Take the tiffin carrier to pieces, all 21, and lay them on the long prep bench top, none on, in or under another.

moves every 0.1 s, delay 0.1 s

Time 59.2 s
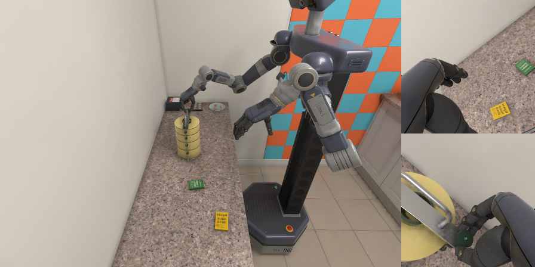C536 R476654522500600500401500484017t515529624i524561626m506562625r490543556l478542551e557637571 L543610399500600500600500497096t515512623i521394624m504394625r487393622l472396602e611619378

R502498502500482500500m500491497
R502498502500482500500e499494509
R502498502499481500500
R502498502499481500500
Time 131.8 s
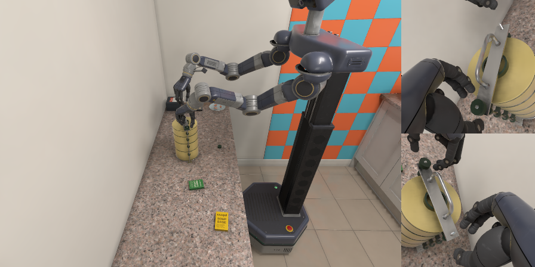C536 R471641521500600500444500417026t515525624i524566625m506567625r490540566l478539559e545618576 L478649477499600500582501443039t515481625i523427625m506427625r490460566l479461559e561631486

R495515492500495500500t501509498i499496499m500497499r500500498l501500499
R499515497t500501500i500501500m501500500r500500501l501500500
R501512500r500500501
R502507501500500501500
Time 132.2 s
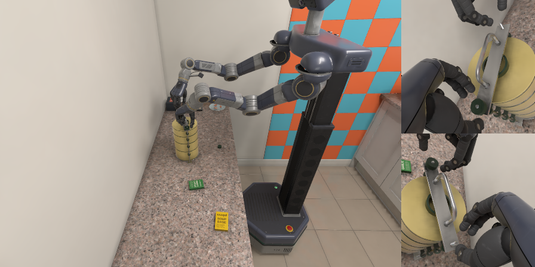C536 R468647518500600500450501413021t515529624i523565625m506566625r490540566l479539559e545619573 L477649476500600500582501443039t515481625i523426626m506427626r490460566l479461559e561630486

Ri500501500m500501500
hold
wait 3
R501499499
R501498498
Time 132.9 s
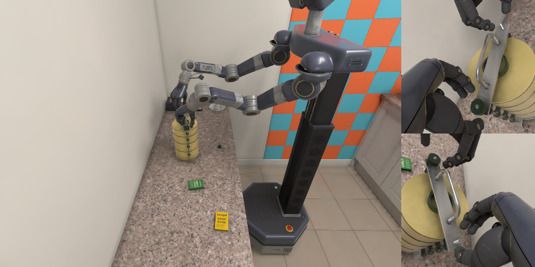C536 R468648518500600500450500413025t515527624i524567625m507567625r490540566l479539559e545620574 L477649477500600500582501443039t515481625i523426626m506427626r490460566l479461559e560630486

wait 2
R502500500
Rt500501500 L501500500
R501503500i500499500m500499500 L501503500
R500507500i500501500m499500500 L501506500t500499500i500501500
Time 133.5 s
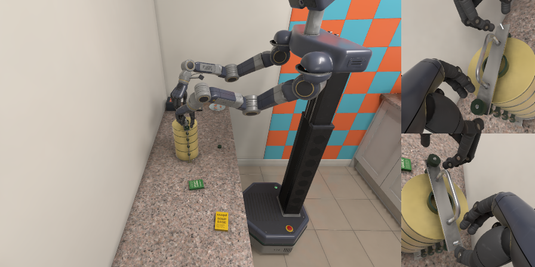C536 R468648518500600500450500413025t515527624i524567625m507567625r490540566l479539559e545620573 L477649477500600500582501443039t515481625i523426626m506427626r490460566l479461559e561630486

R501509500t500505499i500498500m500498500r500500499 L502507500
R501508500499500499500t500501500r501500500 L502507500500500500500e501500502
R501508500t500505499r500500499e500499500 L501507500
R501507500t500499500r500500501 L501506500
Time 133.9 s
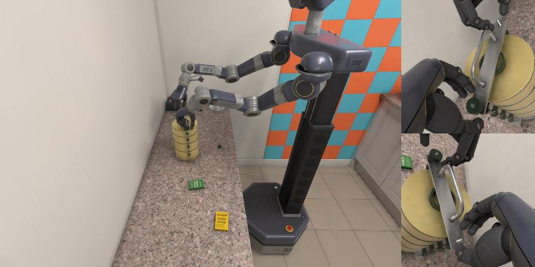C536 R468652518501600499450500413020t515530624i524565625m507565625r490540566l479539559e546621573 L478653477500600500582500443038t515480625i523427626m506427626r490460566l479461559e562631487

R501504500
hold
L501499500
hold
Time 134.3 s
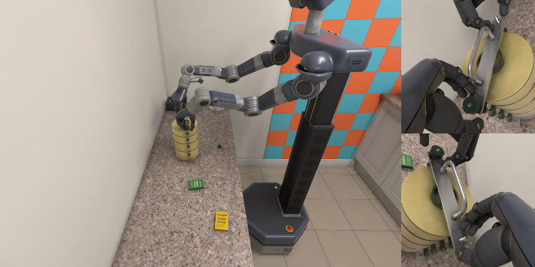C536 R468654518501600499450500413020t515529624i524565625m507565625r490540567l479539559e546621573 L478654477500600500582500443038t515480625i523427626m506427626r490460566l479461559e562632486

Rt500503500i500497500m500496500
Ri500496500r500500499
Rt500503500i500496500m500495500
Rt500503500i500495500m500495500
Rt500503500i500496500m500495500
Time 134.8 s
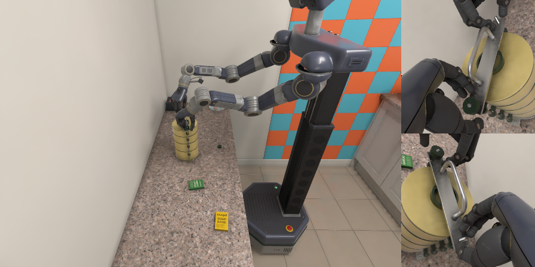C536 R468654518501600499450500413013t515532624i524561625m507560625r490540566l479539559e546621573 L477654477500600500582500443038t515480625i523427626m506427626r490460566l479461559e562632486

Rt500503500i500495500m500495500
Rt500503500i500495500m500495500
Rt500503500i500495500m500495500
Rt500503500i500495500m500495500
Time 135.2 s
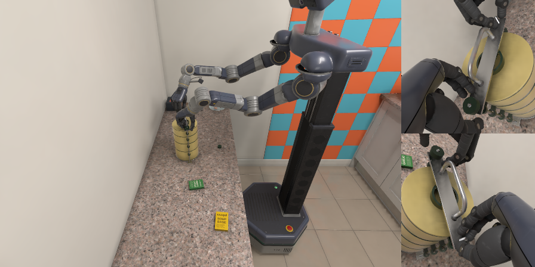C536 R468654518501600499450500413003t515536624i524555625m507554625r490540566l479539559e546621573 L477654477500600500582500443038t515480625i523427626m506427626r490460566l479461559e562632486

Rt500503500i500496500
Rt500502500
Rt500503499i499498499m499499499
Rt500505498m499498498r500500497l500500498
